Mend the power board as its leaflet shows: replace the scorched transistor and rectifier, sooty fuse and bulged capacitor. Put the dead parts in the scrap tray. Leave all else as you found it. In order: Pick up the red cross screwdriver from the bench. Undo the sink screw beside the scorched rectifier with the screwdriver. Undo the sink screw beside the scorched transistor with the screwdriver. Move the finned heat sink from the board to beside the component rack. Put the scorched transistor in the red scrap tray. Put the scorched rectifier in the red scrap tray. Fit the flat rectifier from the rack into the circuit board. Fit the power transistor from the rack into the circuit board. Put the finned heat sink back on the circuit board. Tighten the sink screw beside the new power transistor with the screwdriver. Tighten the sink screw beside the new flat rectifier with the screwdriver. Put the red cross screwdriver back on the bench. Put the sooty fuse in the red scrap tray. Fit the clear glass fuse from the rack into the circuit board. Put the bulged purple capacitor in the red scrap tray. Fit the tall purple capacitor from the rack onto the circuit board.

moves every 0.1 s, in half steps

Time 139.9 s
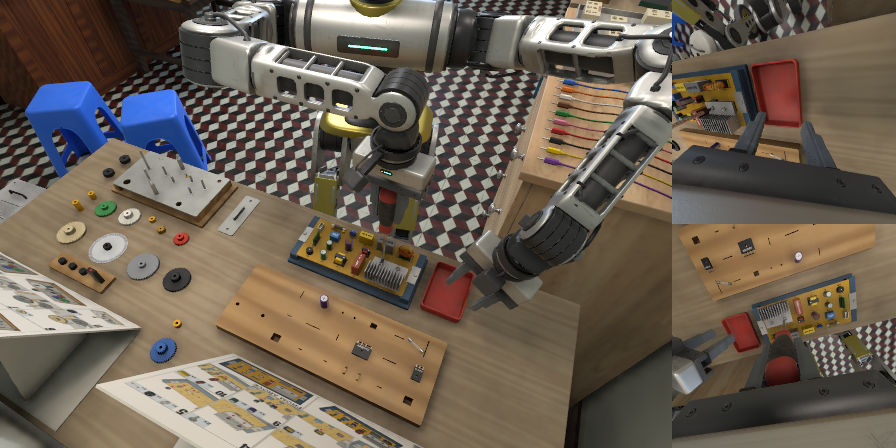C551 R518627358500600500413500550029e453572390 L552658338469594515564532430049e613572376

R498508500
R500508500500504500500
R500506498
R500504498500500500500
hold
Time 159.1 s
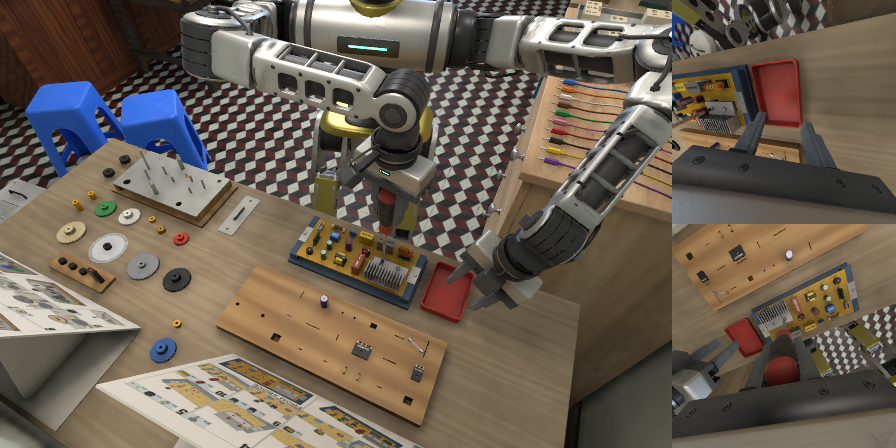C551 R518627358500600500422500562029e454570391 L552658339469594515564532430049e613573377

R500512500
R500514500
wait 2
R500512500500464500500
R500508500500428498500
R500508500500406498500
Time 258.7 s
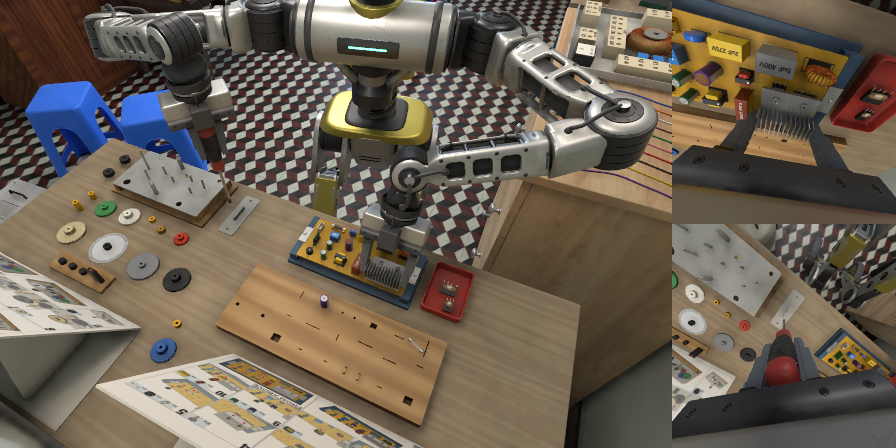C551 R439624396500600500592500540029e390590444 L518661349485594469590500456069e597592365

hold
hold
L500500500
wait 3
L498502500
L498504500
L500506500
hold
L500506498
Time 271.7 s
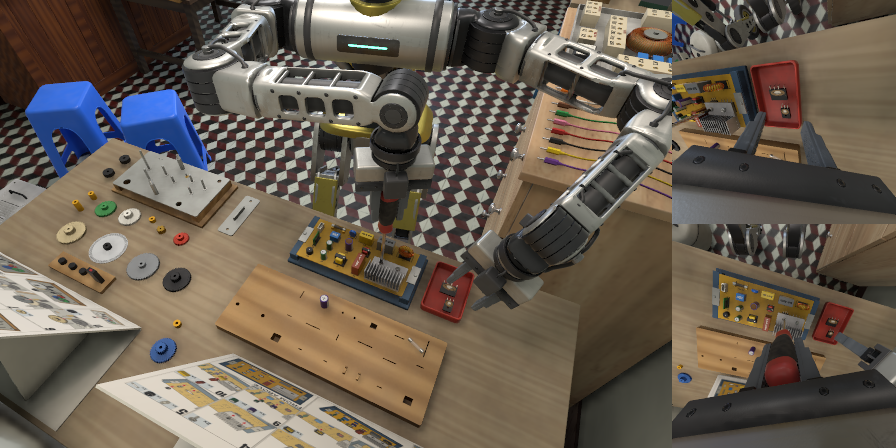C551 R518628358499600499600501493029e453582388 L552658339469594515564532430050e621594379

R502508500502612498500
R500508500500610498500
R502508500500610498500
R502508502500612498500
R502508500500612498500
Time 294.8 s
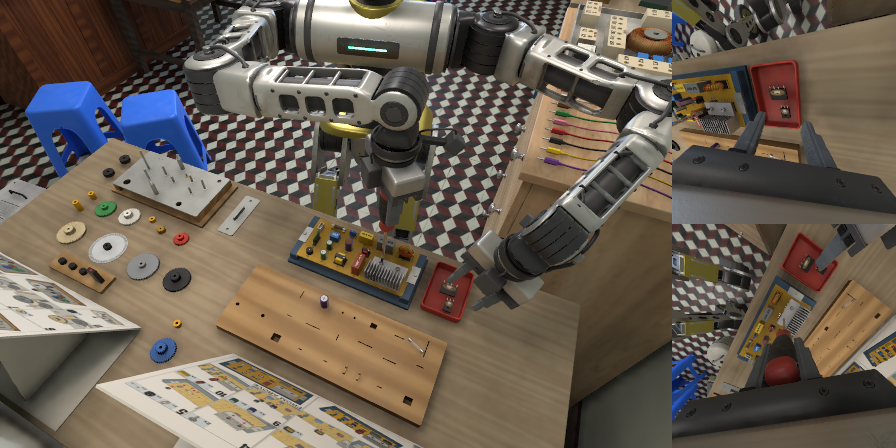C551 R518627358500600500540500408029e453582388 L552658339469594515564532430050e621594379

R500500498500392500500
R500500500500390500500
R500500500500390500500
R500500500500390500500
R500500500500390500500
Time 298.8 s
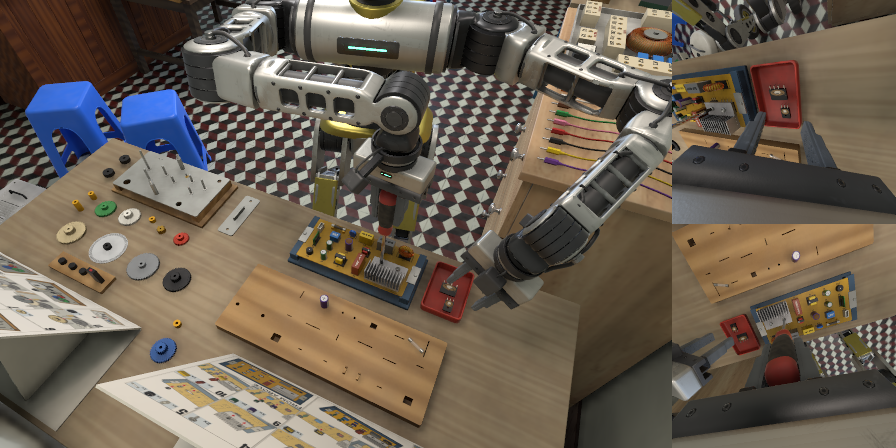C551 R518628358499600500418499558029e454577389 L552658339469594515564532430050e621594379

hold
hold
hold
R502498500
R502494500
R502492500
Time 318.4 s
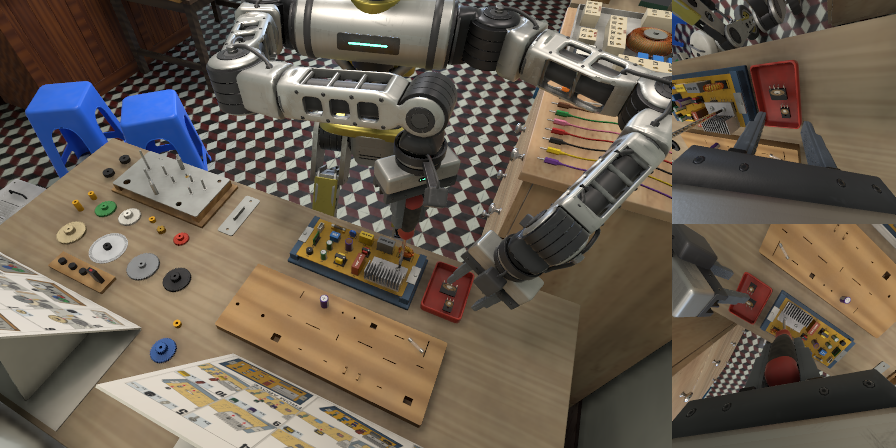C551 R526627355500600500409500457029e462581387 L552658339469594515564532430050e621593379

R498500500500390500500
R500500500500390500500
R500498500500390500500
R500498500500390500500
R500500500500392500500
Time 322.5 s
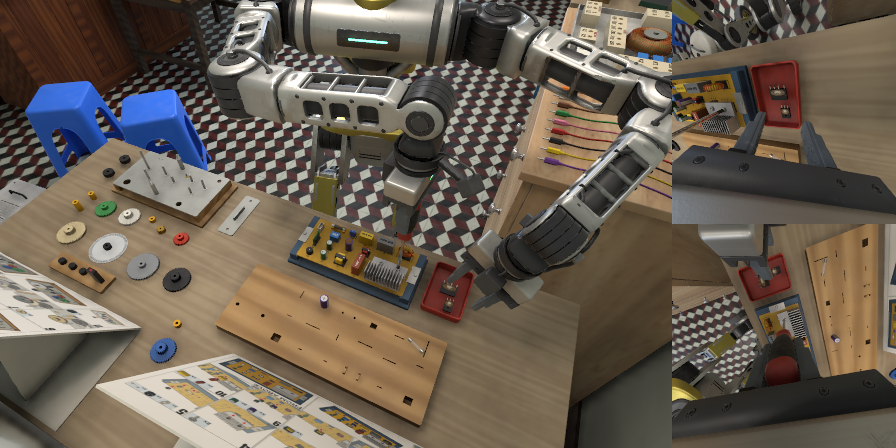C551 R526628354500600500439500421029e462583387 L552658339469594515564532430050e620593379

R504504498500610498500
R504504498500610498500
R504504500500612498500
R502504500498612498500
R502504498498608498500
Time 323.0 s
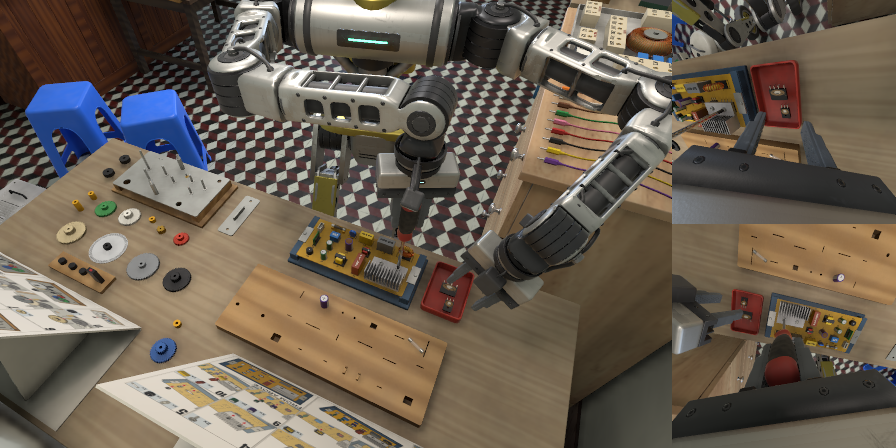C551 R526628355499600500401499511029e462582387 L552658339469594515564532430050e620593379

R500504498500598498500
R500504498500584498500
R500504498500552498500
hold
hold
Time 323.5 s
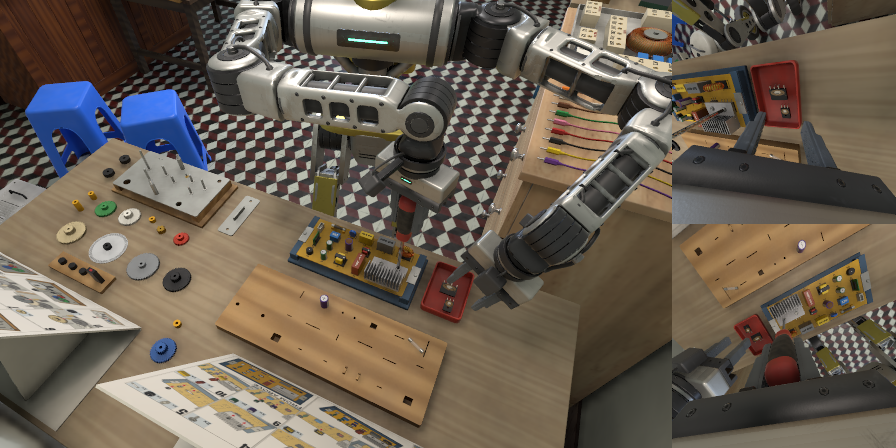C551 R526628354500600500424499564029e462582387 L552658339469594515564532430050e620593379

hold
R502500500
R502496500
R502492500
R502490498498496500500
R502494498498466500500
R500498500500434500500
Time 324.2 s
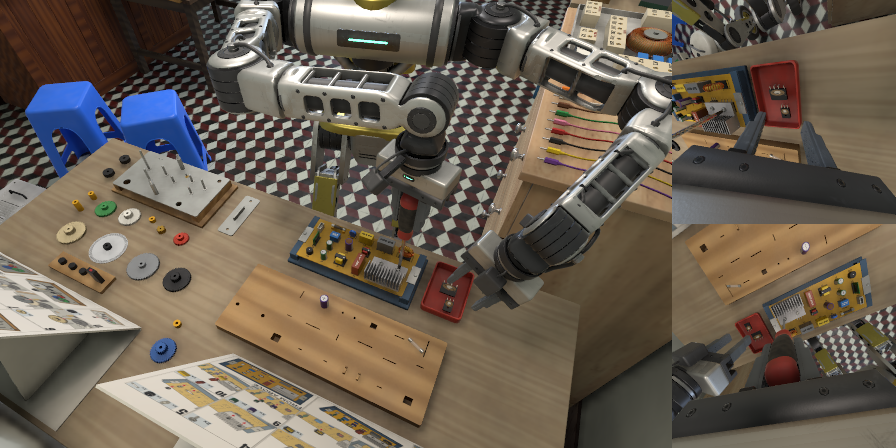C551 R526627354500600499417500556029e463581387 L552658339469594515564532430050e620593379

R498500502500410500500
R498500500500396500500
R500500500500392500500
R500500502500392500500
R500500502500390500500
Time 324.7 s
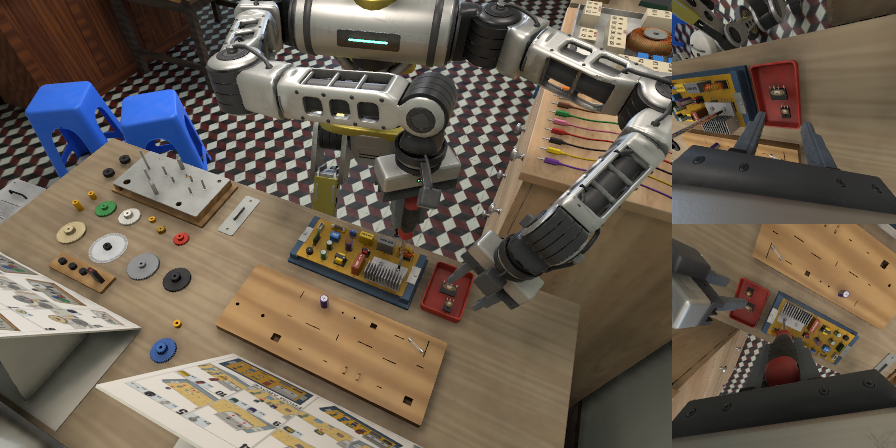C551 R526627354500600500406500467029e462581387 L552658339469594515564532430050e620593379

R500498500500390500500
R500498500500390500500
R500500500500392500500
R498500500500392500500
R500500500500390500500
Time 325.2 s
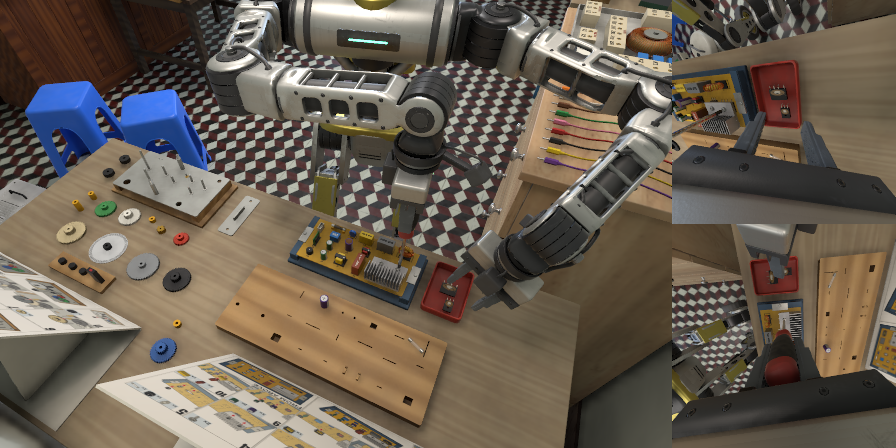C551 R526626354500600500479500402029e462582387 L552658339469594515564532430050e620593379

R500500500500390500500
R500500500500390500500
R498500500500390500500
R498500500500390500500
R500498500500392500500
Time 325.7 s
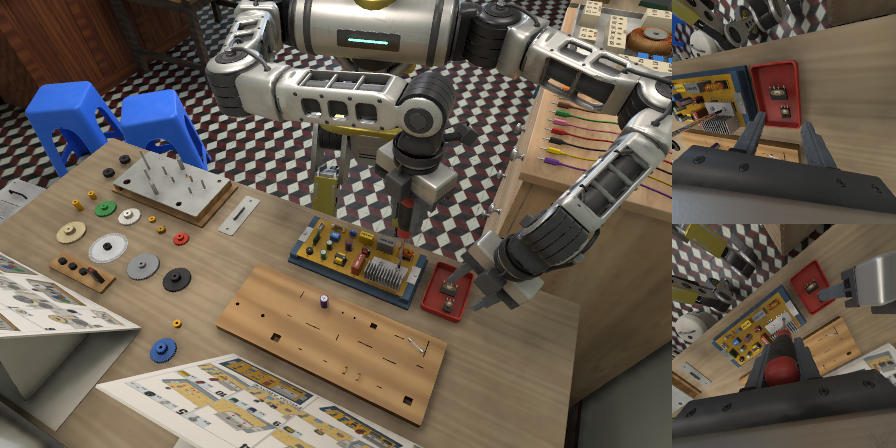C551 R525627354500600500566500425029e462582387 L552658339469594515564532430050e620593379

R502498500500392500500
R500500500500390502500
R500500500500390502500
R500500498500390500500
R500500498500392500500
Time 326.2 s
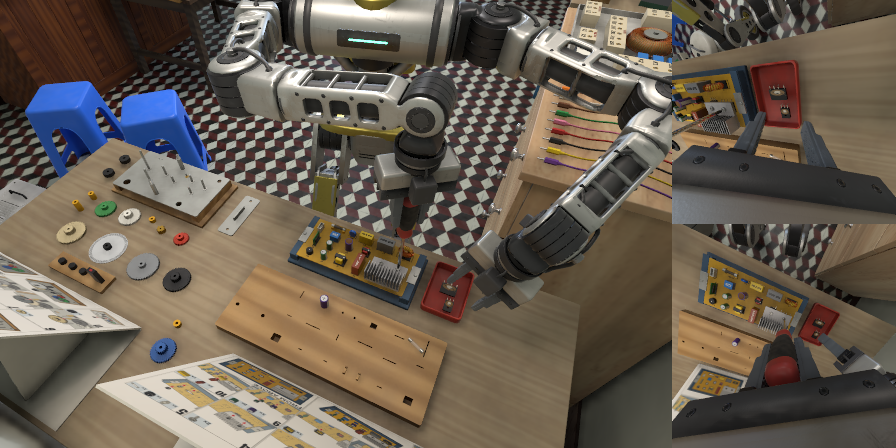C551 R526626354500600500596500527029e462582387 L552658339469594515564532430050e620593379

R498500500500402500500
R500500500500418500500
R500502500500452500500
R502506500500482500500
R500510500
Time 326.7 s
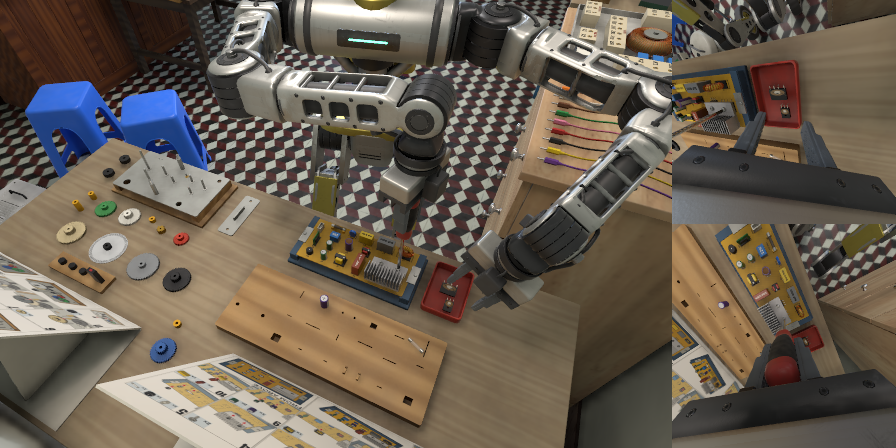C551 R526627354500600500565500576029e462583387 L552658339469594515564532430050e620593379

R500510500
hold
hold
R500504500500534500500
R500504500500572500500
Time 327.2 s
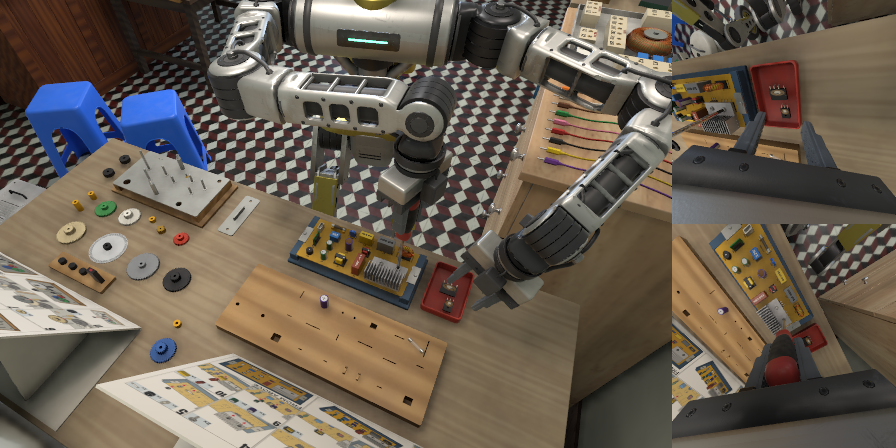C551 R526628354500600500576500564029e462583387 L552658339469594515564532430050e620593379

R500504500500594500500e498508500
R500504500500604500500
R500504500500610500500
R500504500500612500500
R500504500500612500500
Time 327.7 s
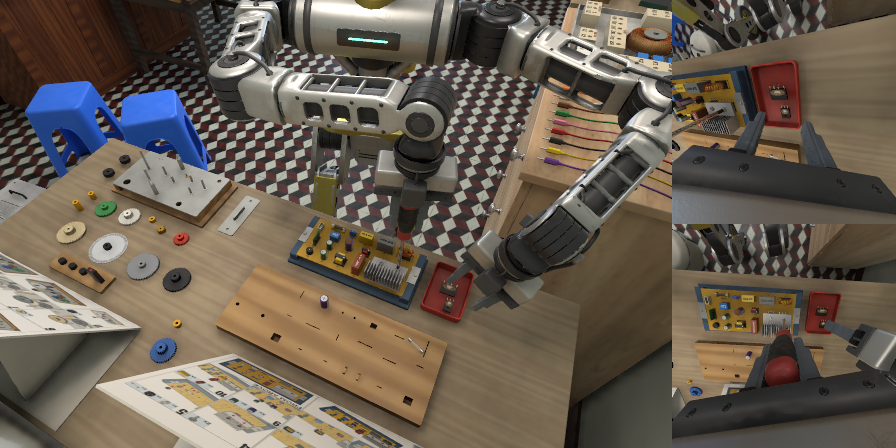C551 R526628354499600500596501473029e463584387 L552658339469594515564532430050e620592379

R500504500500612500500
R500504502498610500500
R502504502498610500500
R502504502500612498500
R500504500500612498500
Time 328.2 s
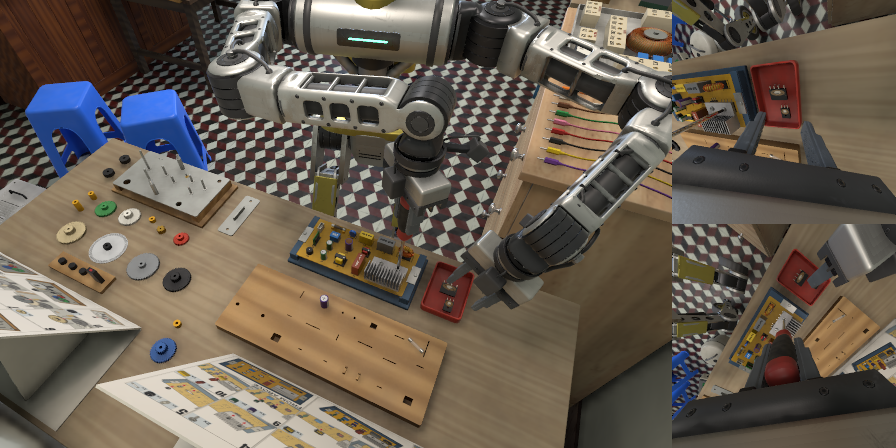C551 R526628355499600500527500404029e462583387 L552658339469594515564532430050e620592379

R500504500500610498500
R502504500500610498500
R502504500500612500500
R502504500500612500500e502508500
R502504500500612498500
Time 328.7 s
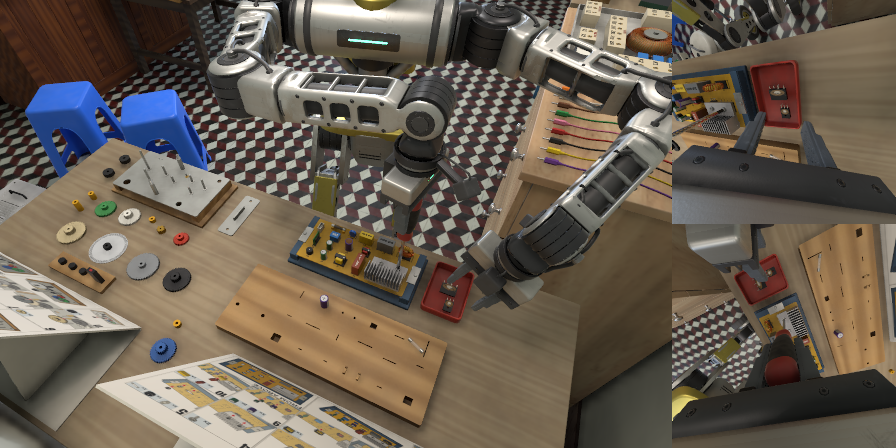C551 R526628355499600500432499427029e462583387 L552658339469594515564532430050e620593379

R502504498500612498500
R502504498500610498500
R502504500500610500500
R502504500500612500500
R502504500500610498500
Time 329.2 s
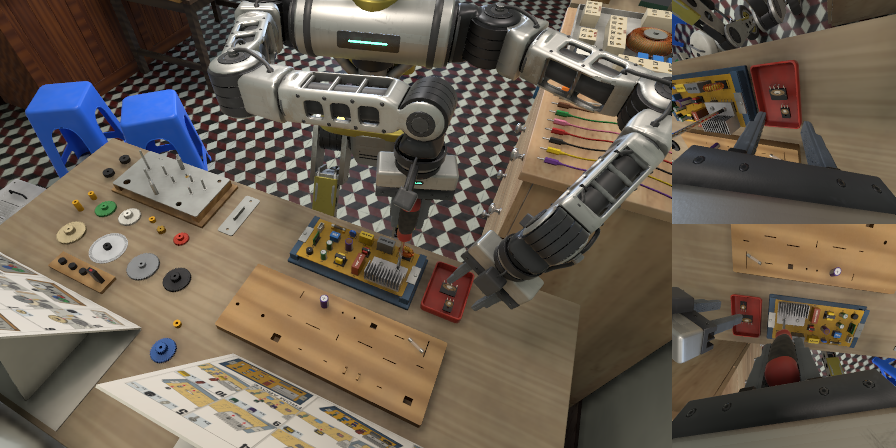C551 R526628354499600500402499521029e463583387 L552658339469594515564532430050e621593379

R502504500498600498500
R502502498500584498500
R502502498500550498500
hold
hold
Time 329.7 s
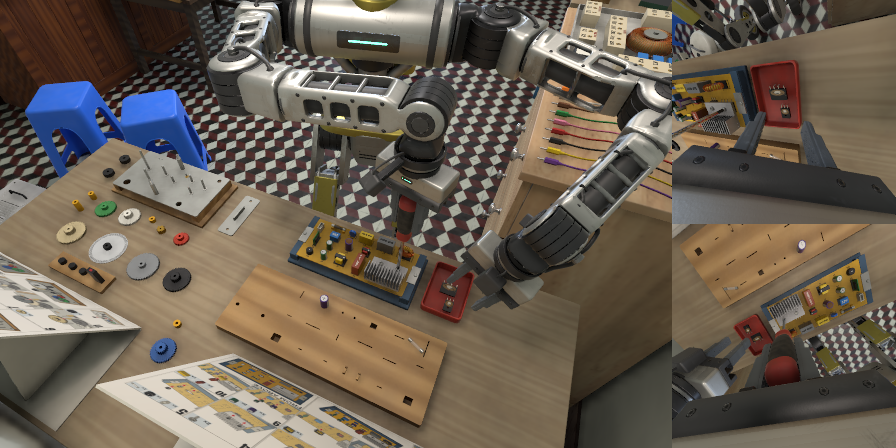C551 R526628354499600500423499564029e462582387 L552658339469594515564532430050e621593379

R502502500500502498500
hold
hold
R502498500
R502494500
R502490500
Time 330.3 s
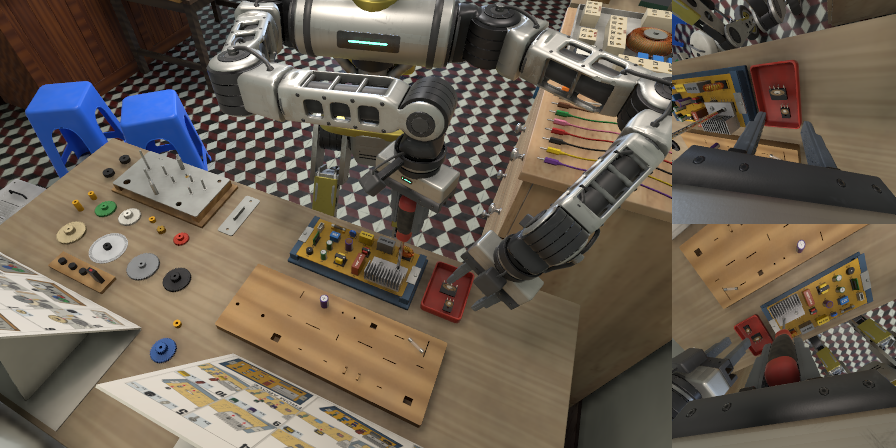C551 R526628354499600500424499565029e462582387 L552658339469594515564532430050e621593379

R502490500500494498500
R500496498500466500500
R500500498500434500500
R500500500498410500500
R500500500498396500500
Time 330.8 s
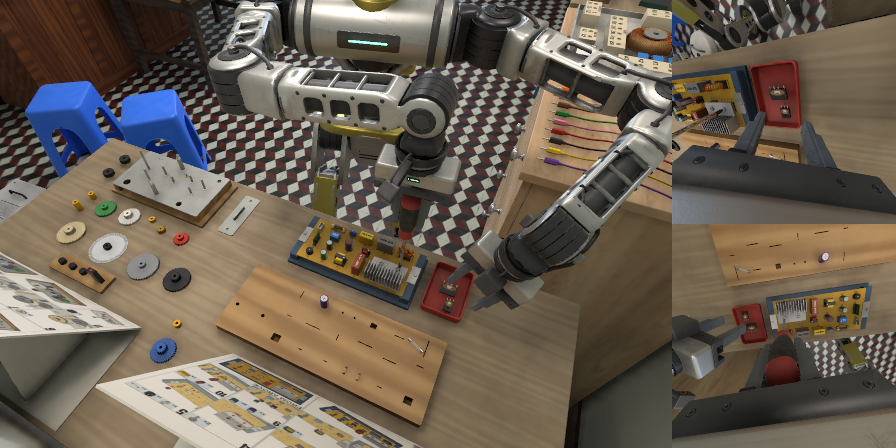C551 R526627354500600500404500527029e463582387 L552658339469594515564532430050e621593379

R500500500500392500500
R500500500500390500500
R498498500500390500500
R498498502500392500500
R500500502500392500500
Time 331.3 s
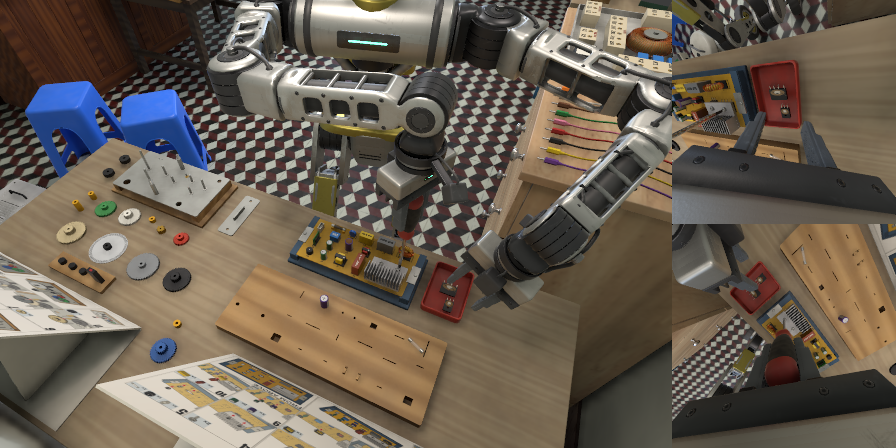C551 R526626354500600500427500432029e462582387 L552658339469594515564532430050e621593379

R500500500500390500500
R500500500500390500500
R498500500500390500500
R498500500500390500500
R500500500500390500500
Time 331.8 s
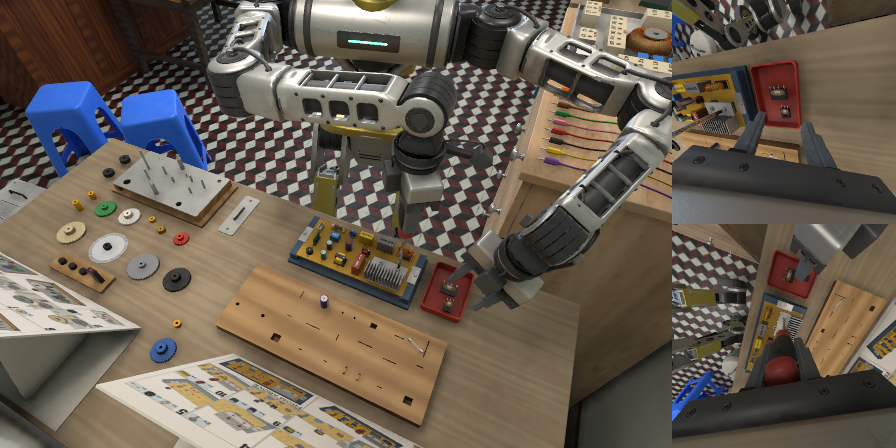C551 R526626354500600500520500402029e462582387 L552658339469594515564532430050e621593379

R500500500500392500500
R500500500500392500500
R500500500500390500500
R500500500500390500500
R500498500500390500500
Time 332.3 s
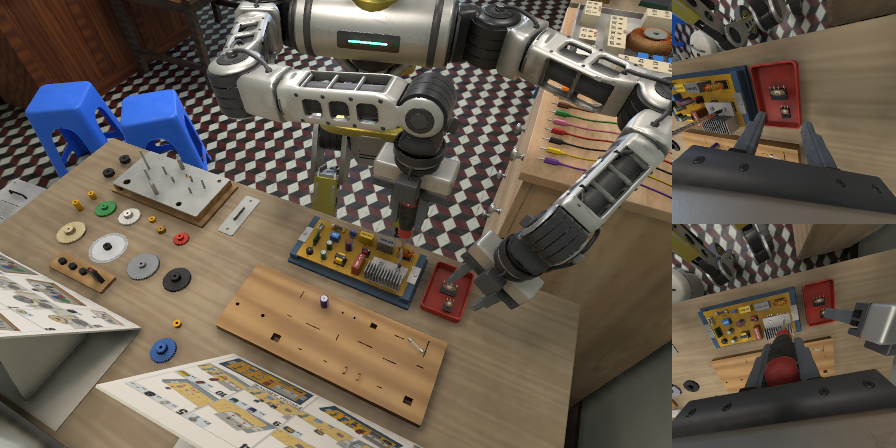C551 R526627354500600500590500457029e462583387 L552658339469594515564532430050e621593379

R500498498500390500500
R500498498500390500500
R500500500500392502500
R500500500500402502500
R500500500500418500500
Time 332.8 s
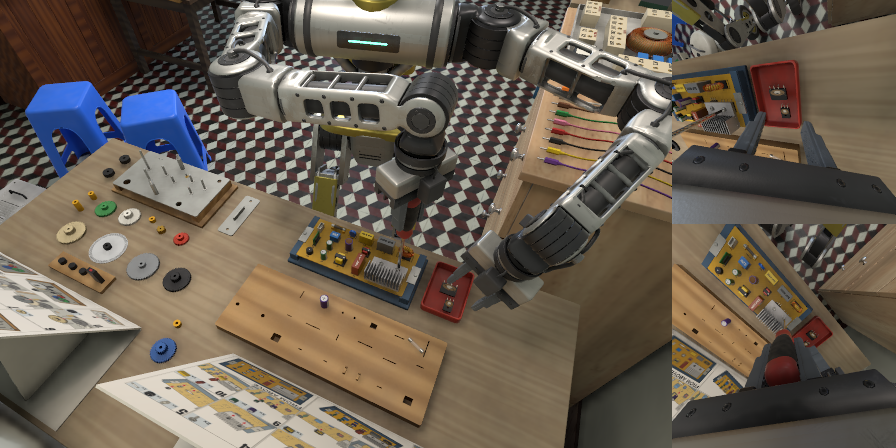C551 R526626354499600500580500561029e463583387 L552658339469594515564532430050e621593379

R500504500500452500500
R500508500500484500500
R500508500
R500506500
hold
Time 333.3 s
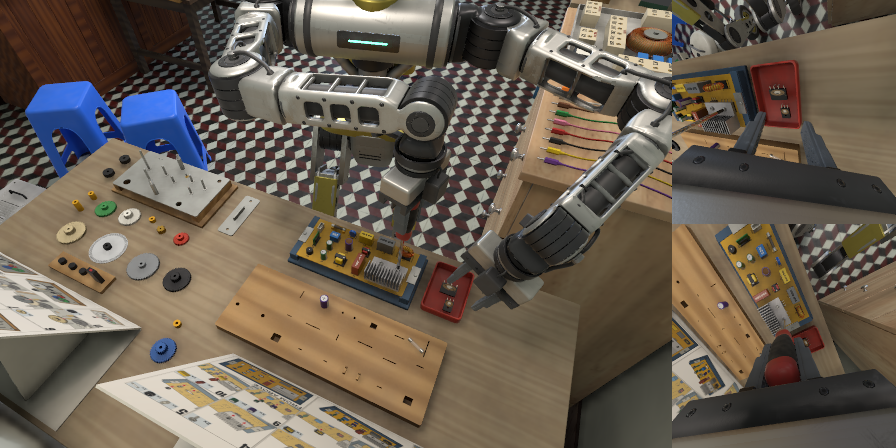C551 R526628354499600500565500576029e463584387 L552658339469594515564532430050e621593379

hold
R500502500500534498500
R500502500498570498500
R502502500498592500500
R502502500500602500500e500508498
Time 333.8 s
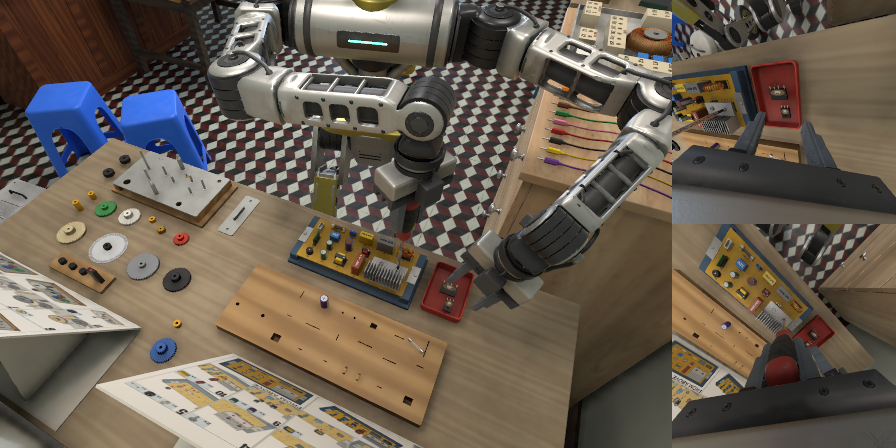C551 R526628354499600500591501542029e463583387 L552658339469594515564532430050e621593379

R500502500500608498500 Le500496500
R500502500500610498500e496504500
R500502500500610498500 Le502506500
R502502500500610500500e498498500
R502502500500610500500 Le502506500
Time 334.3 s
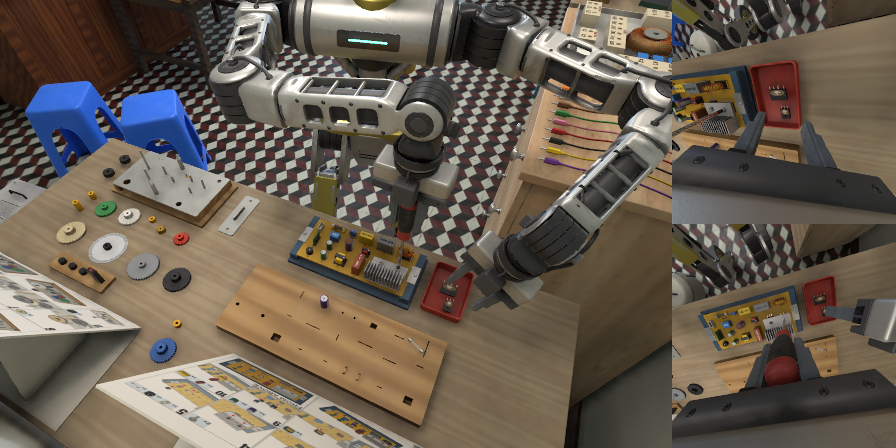C551 R526628354499600500583501444029e463585387 L552658339469594515564533430050e620592379

R502502500500610498500e496496500
R502502502498610498500 Le502508502
R502502502500608498500
R502502500500608498500
R504502500500610498500
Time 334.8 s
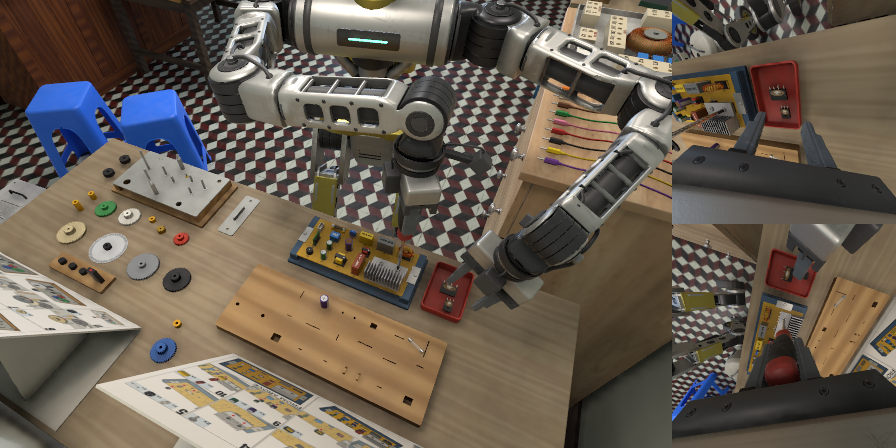C551 R526628354499600500496500400029e462585387 L552658339469594515564532430050e620593379

R504502500500610498500
R504502500500610498500
R502502500500610498500
R502502500500608498500
R502500500500608498500
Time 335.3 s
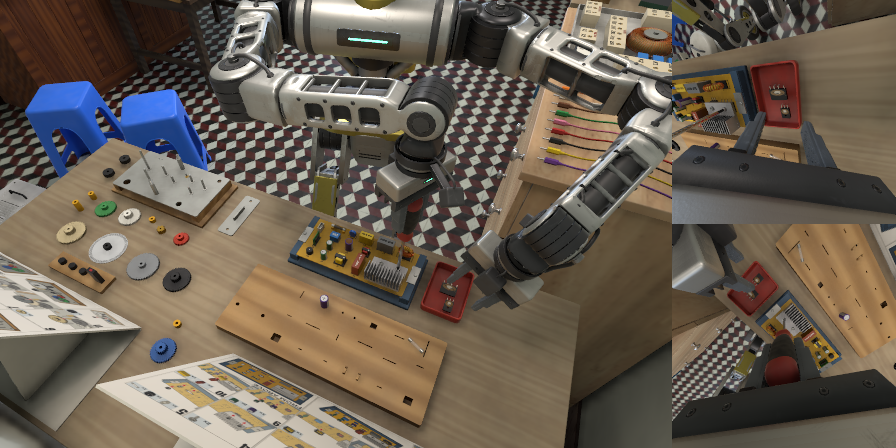C551 R526628354499600500412499452029e463584387 L552658339469594515564532430050e620593379

R502500500500610498500
R502502500500610498500
R502502498500608498500
R502502498500598498500
R502502498498582498500
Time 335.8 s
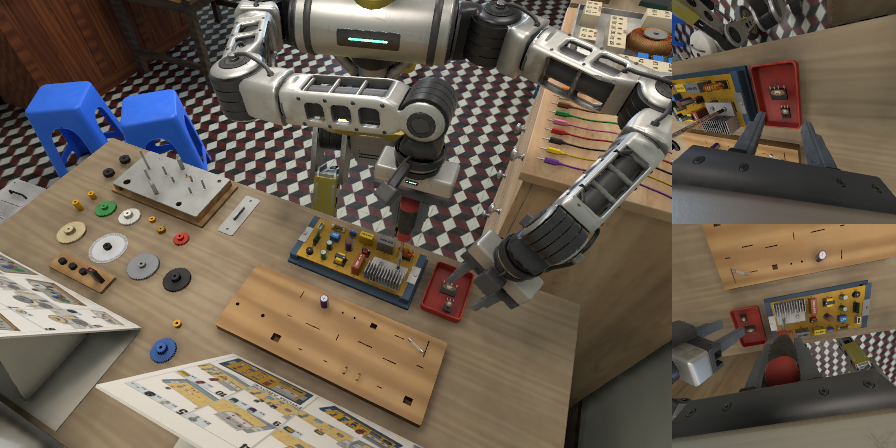C551 R526628354499600500412499547029e463584387 L552658339469594515564532430050e620593379

R502502500498548498500
R502502498500518498500
hold
hold
R502498500
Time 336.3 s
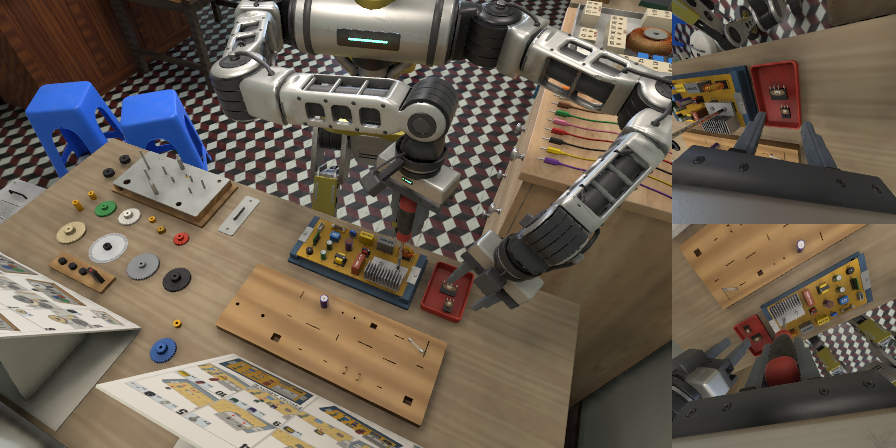C551 R526628354499600500424499565029e463584387 L552658339469594515564532430050e620593379

R502494500
R500490500
R500490500498494498500
R498494498500466500500
R500498500500432500500
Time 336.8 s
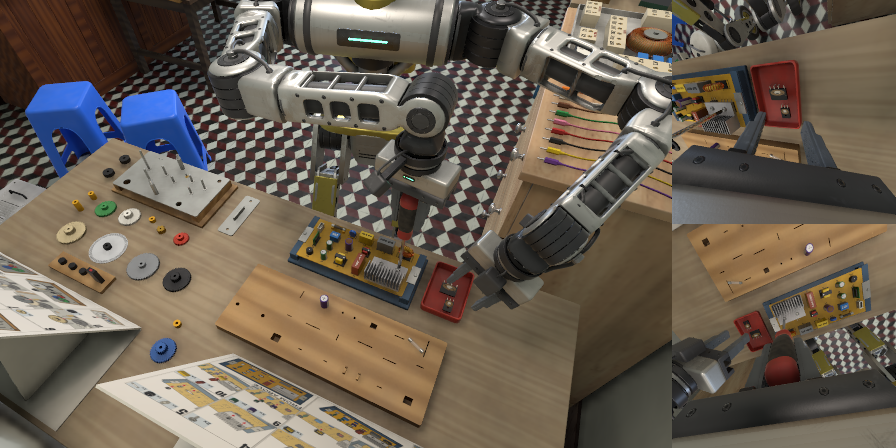C551 R526626354500600500414500551029e463583387 L552658339469594515564532430050e620593379

R500500502500408500500
R498500500500398500500
R498500500500392500500
R500500502500390500500
R500500502500390500500
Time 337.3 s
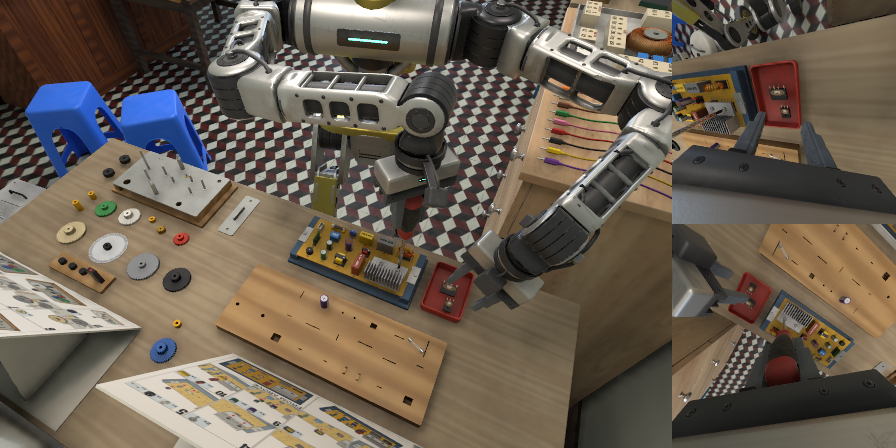C551 R526627355500600500410500457029e462583387 L552658339469594515564532430050e620593379

R500498500500392500500
R500498500500392500500
R500498500500390500500
R500500500500390500500
R500500500500390500500
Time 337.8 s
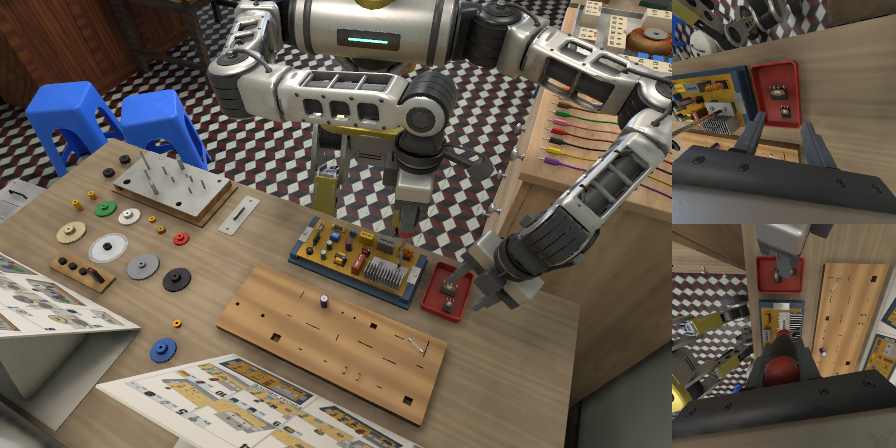C551 R526626354500600500490500401029e462583387 L552658339469594515564532430050e620593379

R498500500500390500500
R498500500500392500500
R498500500500392500500
R500500500500390500500
R500498498500390500500
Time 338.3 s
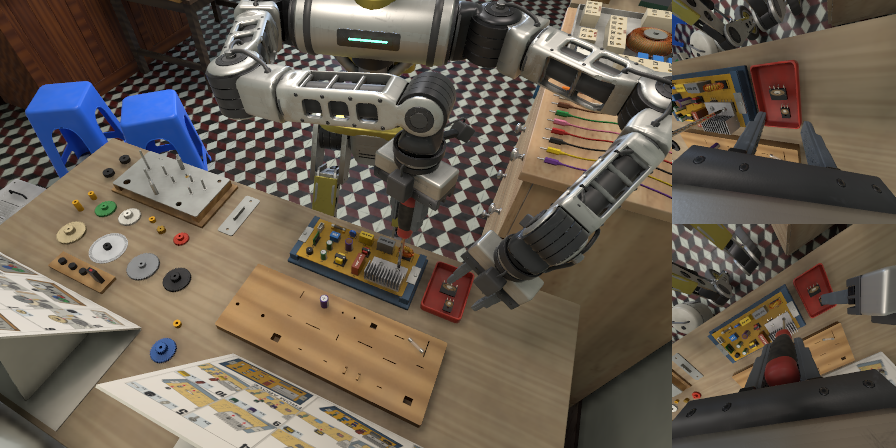C551 R526626354500600500580500440029e462583387 L552658339469594515564532430050e620593379

R500498498500390500500
R500498500500390500500
R500500500500390500500
R500500500500392500500
R500500498500394502500e504508500
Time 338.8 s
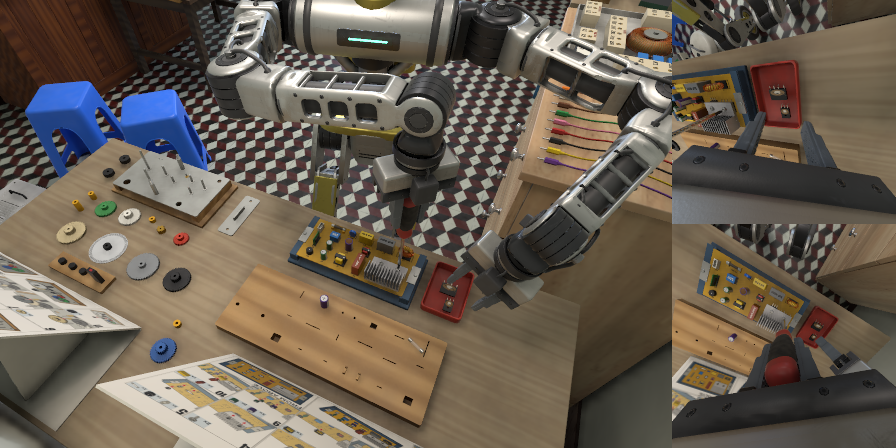C551 R525626354500600500593500536029e462583387 L552658339469594515564532430050e620593379

R502500500500402502500
R502500500500418500500
R500502500500450500500
R500508500
R502510500
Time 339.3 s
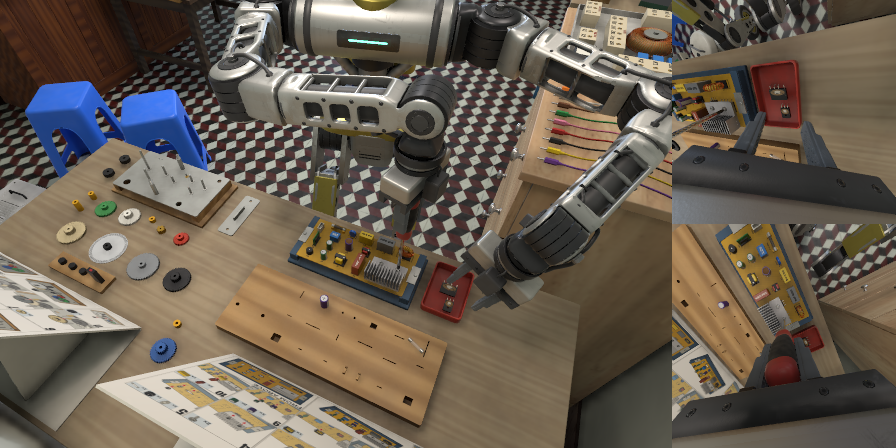C551 R526628354500600500565500576029e463584387 L552658339469594515564532430050e621593379

R502508500
hold
hold
hold
R500500500500534498500
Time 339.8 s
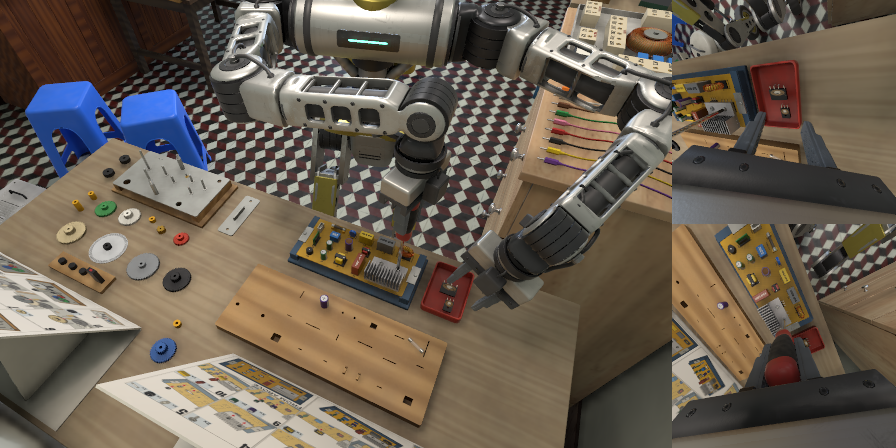C551 R526628354499600500567500574029e463585387 L552658339469594515564532430050e621593379

R500500500500570498500
R500500500500592498500
R500500500500602500500
R500500500500608500500
R500500500500610498500
